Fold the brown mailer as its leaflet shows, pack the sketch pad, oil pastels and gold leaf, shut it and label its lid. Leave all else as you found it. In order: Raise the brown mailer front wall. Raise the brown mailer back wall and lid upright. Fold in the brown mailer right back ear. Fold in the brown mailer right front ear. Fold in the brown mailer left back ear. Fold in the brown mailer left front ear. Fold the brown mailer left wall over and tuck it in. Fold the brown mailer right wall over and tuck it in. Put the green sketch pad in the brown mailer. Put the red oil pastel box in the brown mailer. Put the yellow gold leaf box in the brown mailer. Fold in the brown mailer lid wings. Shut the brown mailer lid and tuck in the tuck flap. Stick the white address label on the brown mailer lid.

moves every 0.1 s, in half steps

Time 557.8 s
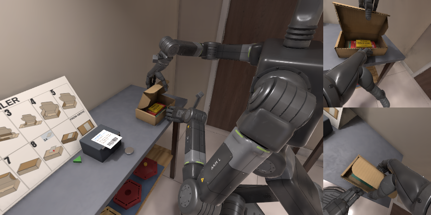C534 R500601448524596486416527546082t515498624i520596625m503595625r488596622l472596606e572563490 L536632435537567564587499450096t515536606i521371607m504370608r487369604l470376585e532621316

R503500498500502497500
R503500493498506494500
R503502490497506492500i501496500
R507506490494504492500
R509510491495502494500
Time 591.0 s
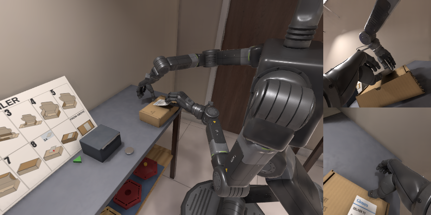C534 R483623463507600496414508550075t515501625i521591625m504592625r488592622l472593608e573573487 L516616443425546547540589479013t515468624i521439626m504440625r488439622l472437609e563631337

Rt500508500
Lt500501500
Lt500501500
Rt501508500 L497500500
Lt500501500
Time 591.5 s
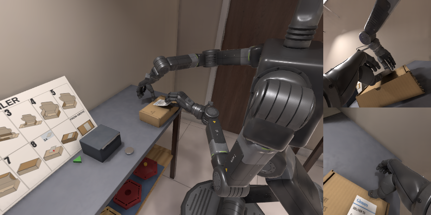C534 R483623463507600496414508550074t515503624i521591625m504592625r488592622l472593608e573573487 L516616443425546547540589479015t515469624i521439626m504440625r488439622l472437609e563631337

hold
hold
R498498501e501492502 L498498501
R500492500 L497498502
R500484500t500506501 L495498504
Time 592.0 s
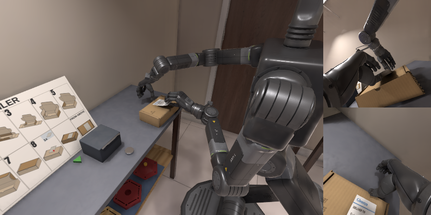C534 R483623463507600496414508550068t516508624i521591625m504592625r488592622l472593608e573572488 L516616444425546547540589479016t515470624i521439626m504440625r488439622l472437609e563630337

R503478498t500498500 L495500504
R511478495500502500500t499494500 L495500504
R520486490t499494500 L497498502t501500500
R525492490500504500500 L496498501
R525494490t500498500 L494498502
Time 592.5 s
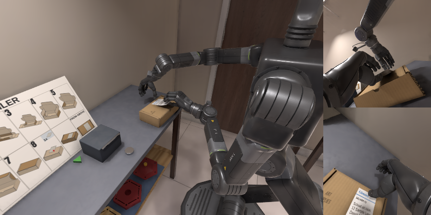C534 R487619462506600496415507552073t515503625i521591625m504592625r488592622l472593608e574571489 L514616445425546547541589479016t515470624i521439626m504440625r488439622l472437609e562630338

R520494490500504500500 L494500502
R514496492 L497498502
hold
R503498498
hold
Lt500499500
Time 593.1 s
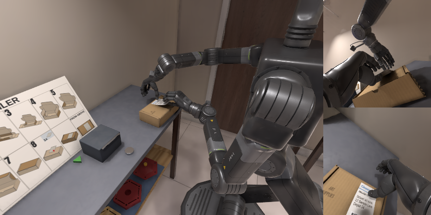C534 R489619461506600496416508553074t515503625i521591625m504592625r488592622l472593608e576571490 L514616446425546547541589479016t515470624i521439626m504440625r488439622l472437609e562630339

hold
Lt499500500
Lt499500500
L502498496
hold
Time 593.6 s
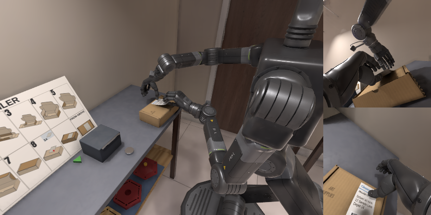C534 R489619461506600496416508553074t515503625i521591625m504592625r488592622l472593608e576571490 L514616445425546547541589479015t515469624i521439626m504440625r488439622l472437609e562630339

hold
hold
R502506499 Lt500501500
R502516499
R502522499
R502518499
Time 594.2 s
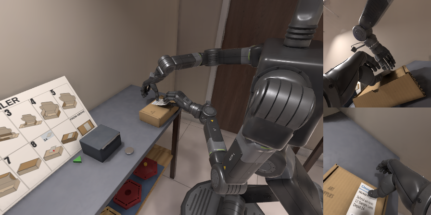C534 R489622462506600496416507553074t515502625i521591625m504592625r488592622l472593608e576572490 L514616445425546547541589479016t515470624i521439626m504440625r488439622l472437609e562630338

R500512497
R500506497
R500504497
hold
L502500496
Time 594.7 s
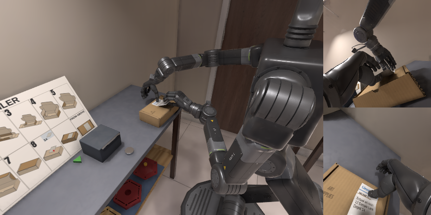C534 R489623462506600496416508553075t515502625i521591625m504592625r488592622l472593608e576573490 L514616445425546547541589479016t515470624i521439626m504440625r488439622l472437609e562630338

L504500495
L506500495t501499500
L508498494
Rt501501500 L508498494
Rt501502500 L505498494t500499500
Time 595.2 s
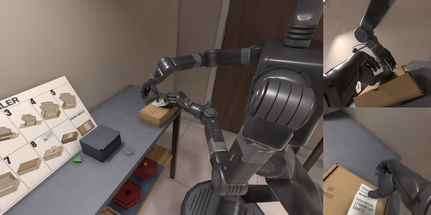C534 R489623461507600496416508553075t515501624i521591625m504592625r488592622l472593608e576573490 L515617445425546548540589479015t515470624i521439626m504440625r488439622l472437609e563630338

L502500496t500498500
Rt501502500 Lt500498500
hold
Rt501503500
hold
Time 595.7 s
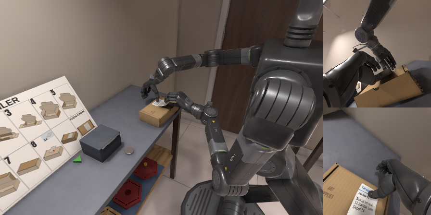C534 R489623461507600496416508553075t515501624i521591625m504592625r488592622l472593608e576573490 L516617444425546547540589479013t516468624i521439626m504440625r488439622l472437609e563630337

R499502498 Lt499505500i500494500m500494500r500494500l500494500
R497504500 Lt499507500i500493500m500492500r500492500l500493500
Rt501504500 Lt500506500r500494500l500494500
Lt500503500
R499504498t501505501
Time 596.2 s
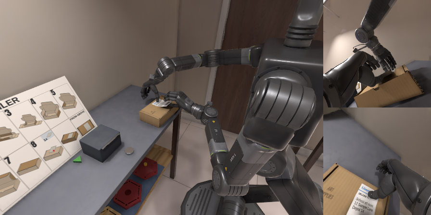C534 R489623462507600496416508553076t515501624i521591625m504592625r488592622l472593608e576573490 L516617444425546547540589479027t515474624i521432626m504432625r487431622l473429609e563630337

hold
Rt501506501
hold
Rt502507501
hold
Rt502507501
Rt502508501
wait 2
Rt502508500 L502498499
Rt502509500 L503496498
L505496496
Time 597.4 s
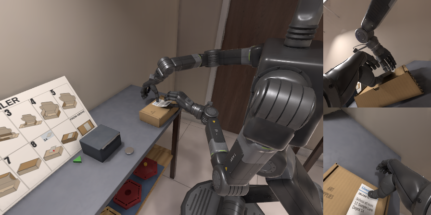C534 R489623461507600495416508553075t515501624i521591625m504592625r488592622l472593608e576573490 L516617444425546547540589479028t515474624i521432626m504432625r487431622l473429609e563630337

L506496495
hold
L500498497
Rt502509501
hold
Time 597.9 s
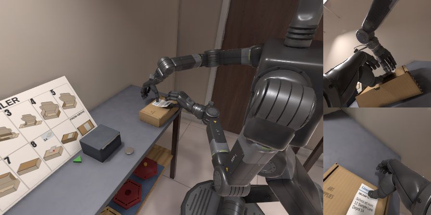C534 R489623461507600495415508553075t515502624i521591625m504592625r488592622l472593608e576573490 L517616444425546547540589479028t515474624i521432626m504432625r487431622l473429609e564630337

hold
L502498496
L510498493
L516498488
L521496485
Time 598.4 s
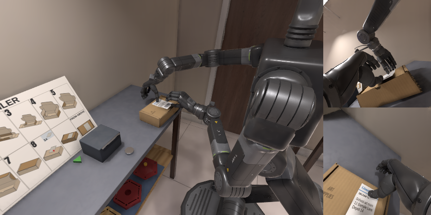C534 R489623461507600495415508553074t515502624i521591625m504592625r488592622l472593608e576573490 L519616443425546547540589479028t515474624i521432626m504432625r487431622l473429609e565630336

L521494482
L523492484
L523492484
L523492484
L523492484
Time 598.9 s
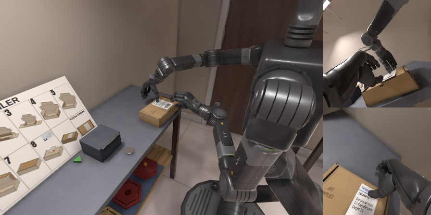C534 R489623461507600495415508553074t515502624i521591625m504592625r488592622l472593608e576573490 L524615439425546548540589479028t515474624i521432626m504432625r487431622l473429609e568631333

L523492484
L524492485e501502487
L523494484e492502489
L516494488e484502492
L510494490e486500495
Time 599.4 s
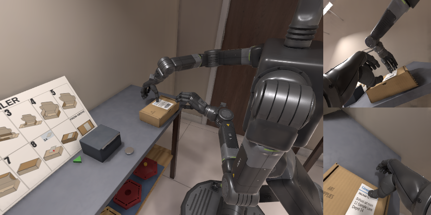C534 R489623461507600495415508553074t515502624i521591625m504592625r488592622l472593608e576573490 L530613436425546548540589479028t515474624i521432626m504432625r487431622l473429609e568631330

L504496495
Rt503509501
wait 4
L497500500
Rt502508500
hold
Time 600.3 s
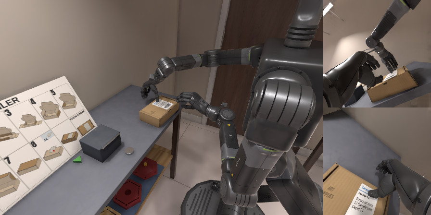C534 R489623461507600495415508553074t515503625i521591625m504592625r488592622l472593608e576573490 L531613435425546547540589479028t515474624i521432626m504432625r487431622l473429609e567631330

hold
hold
R499498498
R502490496
R509484491
R517482485t500499500e507490510
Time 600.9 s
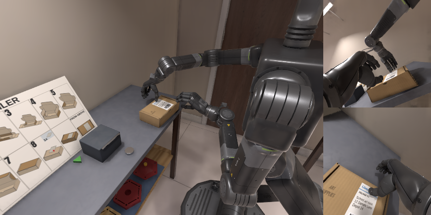C534 R490622461507600496416508553066t517510625i521591625m504592625r488592622l472593608e576573490 L530613435425546547541589479028t515474624i521432626m504432625r487431622l473429609e567631330

R528486480t499494500
R534494478t498493500
R532502479
R524508482
R515512489
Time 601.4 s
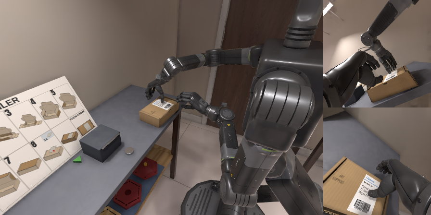C534 R497622456506600496415507553073t515503625i521591625m504592625r488592622l472593608e579573492 L530613435425546547540589479028t515474624i521432626m504432625r487431622l473429609e567631330

R508514494
R502512499
R499510498
hold
R500504497
hold
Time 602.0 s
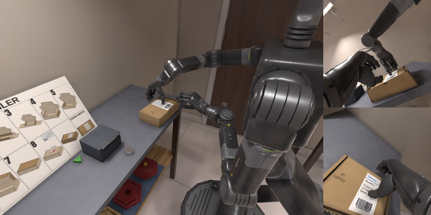C534 R497624456506600496416508553074t514502625i521591625m504592625r488592622l472593608e579574492 L531613435425546547540589479028t515474624i521432626m504432625r487431622l473429609e567631330

hold
Rt501500500
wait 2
R500494497504500505500
R502484496506500508500
R507476493509500513500 L499498498
R512474489511500515500
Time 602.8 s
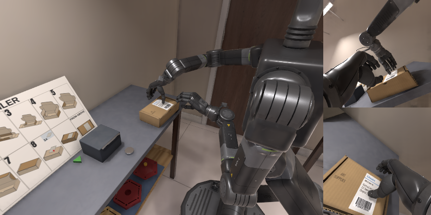C534 R498621456501600500415501553074t515502625i521591625m504592625r488592622l472593608e580574492 L530613435425546547541589479028t515474624i521432626m504432625r487431622l473429609e567631330

R523480484509500516500
R529488479507500513500e513498508
R532502479
R528510480
R519516489
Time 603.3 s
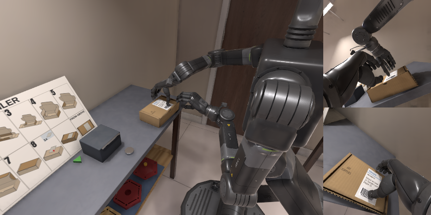C534 R504620452494600503415493553074t515502625i521591625m504592625r488592622l472593608e583574494 L530613435425546547540589479028t515474624i521432626m504432625r487431622l473429609e567631330

R510514493
R503512498
R500510497
R499506498
hold
R500506500
Rt500501500
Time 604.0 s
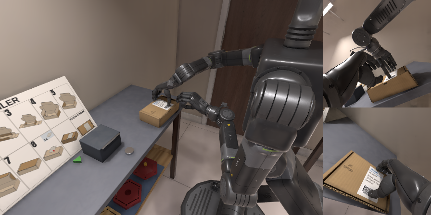C534 R505622452494600503415494553075t515502624i521591625m504592625r488592622l472593608e584576494 L531613435425546547540589479028t515474624i521432626m504432625r487431622l473429609e567631330

R500506500
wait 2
R500498500
R498490501
R494482502502500499500
R491478501500500497500
R493482500
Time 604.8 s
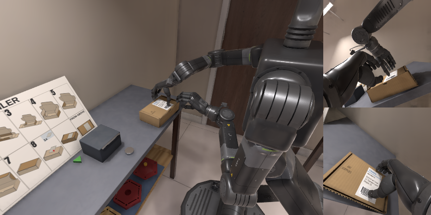C534 R504620452496600503415495553074t515503624i521591625m504592625r488592622l472593608e583575494 L530613435425546547540589479028t515474624i521432626m504432625r487431622l473429609e567631330

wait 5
R499500498
hold
hold
R496500501498500497500t500494500i500505500m500505500r500505500l500505498
R491502504495500494500t500489500i500511501m500511500r500510500l500508496
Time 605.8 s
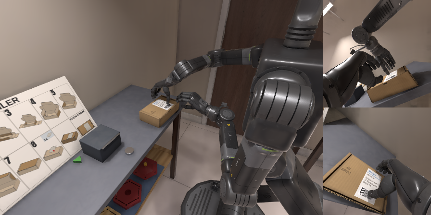C534 R504619452496600503415495553077t515501624i521593625m504593625r488593622l472594607e583574494 L530613435425546547540589479028t515474624i521432626m504432625r487431622l473429609e567631330

R486502508492500489500t500487499i500510500m500513500r500513500l500508496
R483504507489500485500m500509500r500510500l500507496
R486508505489500481500i500504499l499506497
R491514504488500479500
R497516502488500479500
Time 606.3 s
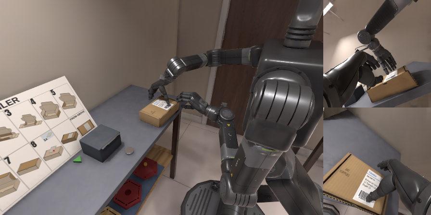C534 R501621454509599494416511553096t515488623i521605624m504606626r487607622l472603603e580573492 L530613435425546547540589479028t515474624i521432626m504432625r487431622l473429609e567631330

R498518501488500479500
R502518499488500479500e487496492
R502518499489500481500
R503518498491500487500
R504518495494500492500
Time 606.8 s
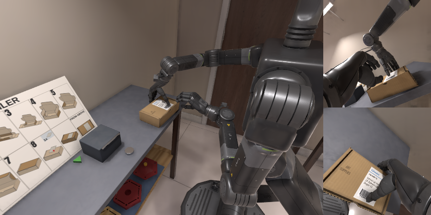C534 R502626454524596485419529551096t515488623i521606624m504606626r487607622l472604602e578573491 L530613435425546547541589479028t515474624i521432626m504432625r487431622l473429609e567631330

R504514495496500495500
R502510496
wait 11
Rt500499500
hold
hold
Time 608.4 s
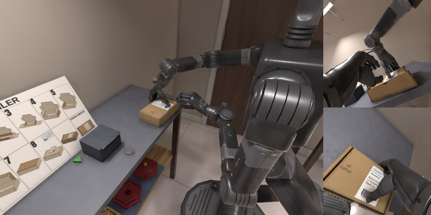C534 R502628453526595483419531550096t515487623i521606624m504606626r487607622l472604602e578575490 L530613435425546547540589479028t515474624i521432626m504432625r487431622l473429609e567631330

R499500498t500504501i500496501m500496499r500496500l500497502
R499502498t500506502i500494502m500499500r500495500
Rt500517504i500489503m500496501
Rt500504501i500499500m500498500
Rt500505502i500499500m500499500r500497500l500497502
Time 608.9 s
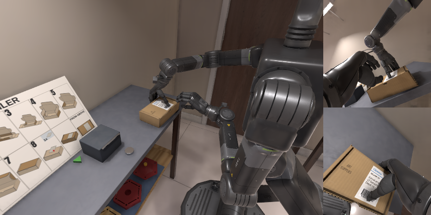C534 R502628453527595483419531550096t515491624i521601626m504602626r488602622l472601604e577575490 L530613435425546547540589479028t515474624i521432626m504432625r487431622l473429609e567631330

Rt500510503i500496501m500499500r500495500
Rt501514503i500494501m500498500
Rr500499500
Rt501511502i500496501m500499500
Rt500508502i500497501l500498501
R499504498t500506502i500497501
R499506498t500505501i500498500r500500499
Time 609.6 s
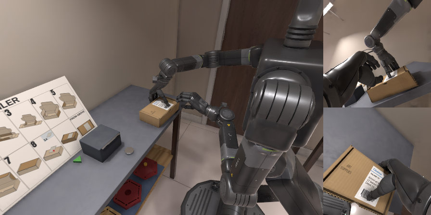C534 R502628453527595483420532550094t514492624i521600626m504601626r488599622l472597606e577575490 L530613435425546547540589479028t515474624i521432626m504432625r487431622l473429609e567631330

Rt501504501
Rm500501500
Rr500498501
Rt501504501i500500501
Rt501507502i500498501m500499500
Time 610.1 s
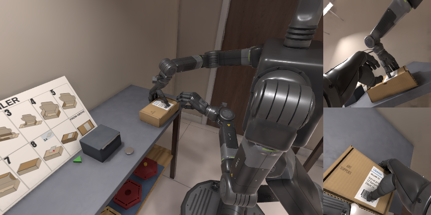C534 R502628453527595483420532550096t514490624i521601626m504602626r488598622l472596606e577575490 L530613435425546547540589479028t515474624i521432626m504432625r487431622l473429609e567631330

Rt501517503i500493501m500496500l500502499
Rt501530503i499486502m500493500r500497500l500501500
Rt502545501i499480502m500490500r500496500
Ri499481502r500496500
Rt503536499i500485500r500496500l500499500
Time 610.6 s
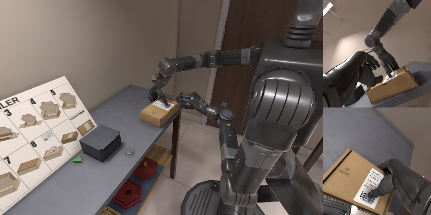C534 R502627453527595482420532550079t513499626i521593628m504593626r488594622l472596607e577574490 L530613435425546547540589479028t515474624i521432626m504432625r487431622l473429609e567631330

Rt503529500i500489500m500498500r500497500
Rt502524500i500491499m500499500
Rt502517500i500492500m500499500l499501500
Rt502511500i500495500m500501500
R502512499t502506500i500498500m500502500r500499500
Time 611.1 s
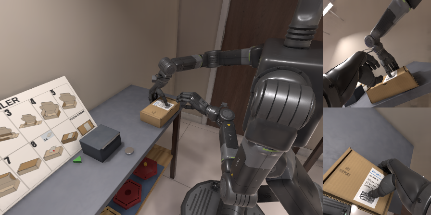C534 R502627453527595482420532550079t514500625i521594626m504595626r488593622l472593608e577574490 L530613435425546547540589479028t515474624i521432626m504432625r487431622l473429609e567631330

R500510500t502503501i500499500m500502500
R497508502t501504501m500500499l500499500
R492506506t501504501
R487506507t501502500i500503500m500501500r500506500l500505498
R484506509t501499500i500505500m500503501l500505498
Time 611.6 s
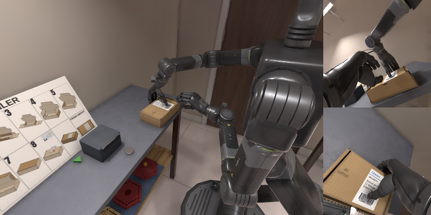C534 R501628454527595483420532550086t514494624i521594626m504596625r488594622l472595607e576574489 L531613435425546547540589479028t515474624i521432626m504432625r487431622l473429609e567631330

R483504510i500504499r500505500l500504498
R483502510t501503501m500501500
R483502510t501506501
R484502509
R486502508t501508502
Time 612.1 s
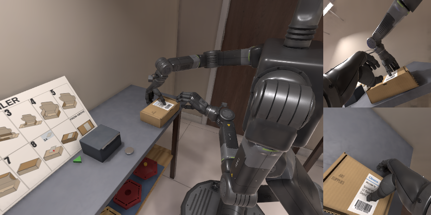C534 R497628456527595483420532550093t515490623i521598625m504598625r488599622l472599605e575574488 L530613435425546547540589479028t515474624i521432626m504432625r487431622l473429609e567631330

R489502505t501510502
R491502504t501511502
Rt501512502
Rt501512502
Rt501512502
Rt501513503
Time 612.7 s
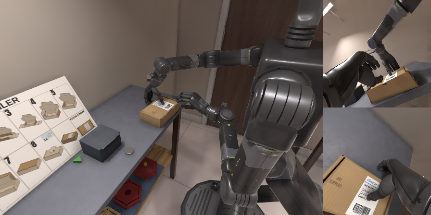C534 R495628457527595483420532550091t515492623i521598625m504598625r488599622l472599605e574574488 L531613435425546547540589479028t515474624i521432626m504432625r487431622l473429609e567631330

Lt500502500i500498500m500498500r500498500l500498500
R498494501t501513503 L499492496t500508500i500492500m500492500r500492500l500492500
R498480501t501514502 L500484493t500513500i500487500m500487500r500488500l501490500
R497458502 L502474489499500498500t500516500i500484500m500484500r500487500l500485500
R496442501 L504470485t500517500i500483500m500484500r500484500l500484498e489500498
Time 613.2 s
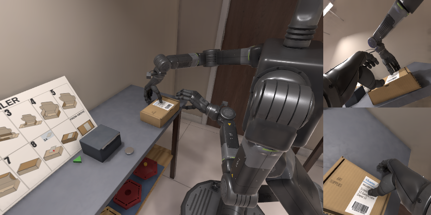C534 R495623458527595483420532550078t516505626i521598625m504598625r488599622l472599605e574572488 L531610434425546547541589478059t515490625i521416626m504415625r487417622l473413610e568631329

R497432502t499495499 L506466481500500497500t500518500i500483500m500483500r500483500l499485496e474498499
R498432501t499491499 L503466480500500497500t500517499i500483499m500483500r500483500l500490496
R498444501t499491499 L499466481t500517496i500484496m500483498r500482498l499487493
R500460500e495474504 L497470482497498500500t500518493i500485493m500484494r500485495l499484490
R500478500 L499478488t500516492i500486491m500484491r500485493l499483488
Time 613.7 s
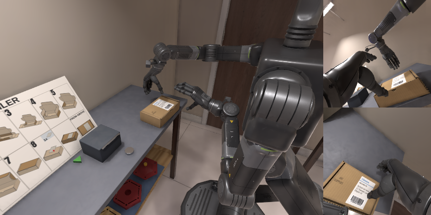C534 R495611458526595483419531550087t515496625i521598625m504598625r488599622l472599605e572566489 L531602430425548546542588478096t515519620i521391623m503388621r487389619l472390599e565631329

Lt500516490i500479487m501487491r500486491l498485486
Lt499515489i500483486m501489492r500486490
L499500498t500509492m500489492
Lm500492494r500492493
Lt501502497l499496496
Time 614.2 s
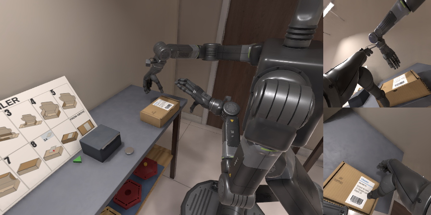C534 R494610459526595483419531550087t515496625i521598625m504598625r488599622l472599605e572565489 L531602430425548546542588478096t515535607i521370607m504370609r487371606l471381590e565631329

L500498497
Lt500501499l499496495
L502498496l499497496
hold
hold
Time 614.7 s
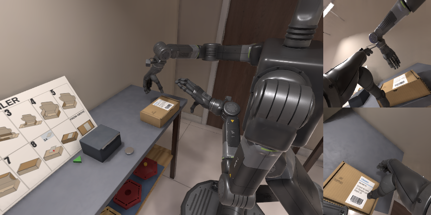C534 R494610459526595483419531550087t515496625i521598625m504598625r488599622l472599605e572565489 L531602429425548546542588478096t515536606i521370607m504370608r487369604l470377586e565631328

hold
Le490500503
L500498500e460498509
Le426492517
Le406484524
Le402478529
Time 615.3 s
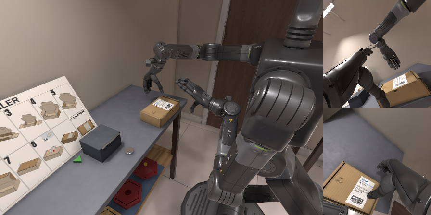C534 R494610458526595483419531550087t515496625i521598625m504598625r488599622l472599605e572565489 L531602429425547546542588478096t515536606i521370607m504370608r487369604l470377586e554630331

L500498497499500498500e405474532
L502498499e410468536
Le414462538
Le419458541
Le423454544
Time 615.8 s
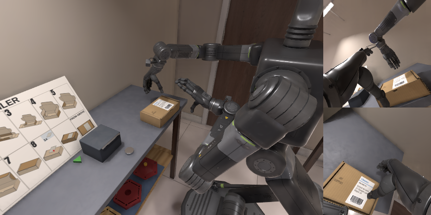C534 R494610459526595483419531550087t515496625i521598625m504598625r488599622l472599605e572565489 L531602429425548546543588478096t515536606i521370607m504370608r487369604l470377586e533622339

R503496498t500497500i500503500m500503500r500503500l500502499 L500496497e430452546
R511486505502500503500t500492498i500505500m500508500r500507500l500506497 L499486491e442454539
R524474512505498506500i500505499r500507500 L497476485499498498500
R538456522508494511500i500504499 L497468482498498497500e481482511
R549442526508492514500 L497466482
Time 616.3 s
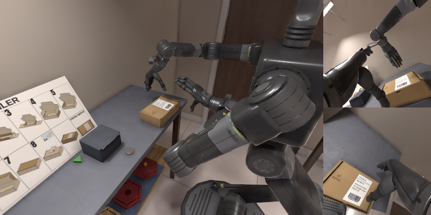C534 R498607461523596486418527550096t515489623i521603625m504606625r487606622l472605602e576564493 L530599427426549545544587477096t515536606i521370607m504370608r487369604l470377586e522613346

R552434531509492516500 L497464482497498500500
R553436533509492516500 L496466481497496500500
R558444529509492516500 L496466481
R566450529509492516500 L496466481499498498500
R572458527508492514500 L496466481499498498500
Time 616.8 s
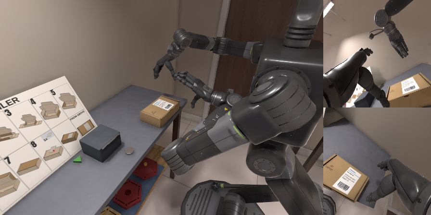C534 R511593469510599494412512546096t515488623i521606624m504606625r487607622l472605602e593559502 L529591424425551543545586476096t515536606i521370607m504370608r487369604l470377586e520612347

R573462529507494513500 L496466481499498498500e493490510
R576462529507494513500 L495466479497498500500
R574460530507494513500 L493466480497498500500
R574460528508494514500 L494466482499496498500
R573460526507494513500 L495466484499496498500
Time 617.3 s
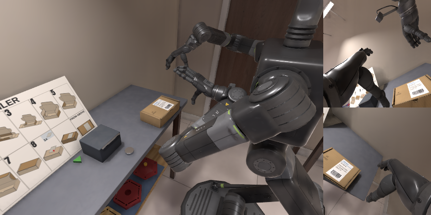C534 R527584477499600501409498541096t515488623i521606624m504606625r487607622l472605602e615556508 L528583420425552541546585476096t515536606i521370607m504370608r487369604l470377586e518610349

R562466521505494511500 L497472485
R546474516503496508500 L496480488
R525486507 L496488491499500498500
R510494500501500502500
hold
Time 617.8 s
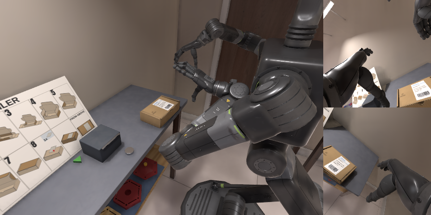C534 R537579480492600503408492539096t515488623i521606624m504606625r487607622l472605602e629554508 L528579417426554540548584475096t515536606i521370607m504370608r487369604l470377586e518609350

R499498498
hold
hold
hold
hold
